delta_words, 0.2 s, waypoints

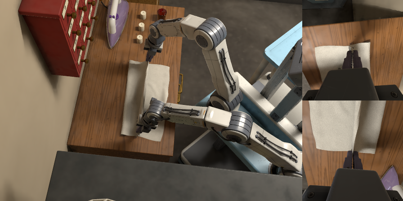R 20 1361 874, -16 99 2, -98 -16 10, 2. L -19 1361 505, -28 96 3, -95 -28 10, 3. Camera 1440, 2 90 43, 100 -2 0

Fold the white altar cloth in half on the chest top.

R right 18 down 20 tipright 4 close 2 L right 17 down 21 near 1 tipnear 1 tipright 6 close 3
